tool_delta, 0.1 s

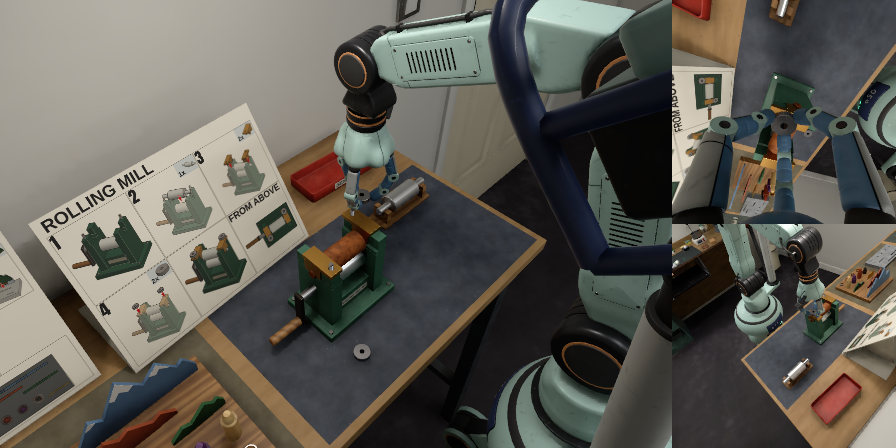R 44 614 650, -1 100 0, 58 1 -81, 24, tips 0 -20 147, 18 10 146, -17 10 147. Base. Camera 820, 0 73 69, 100 0 0

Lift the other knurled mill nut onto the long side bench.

R544512497500500524485t500510496i490494495m510492495 B500500500
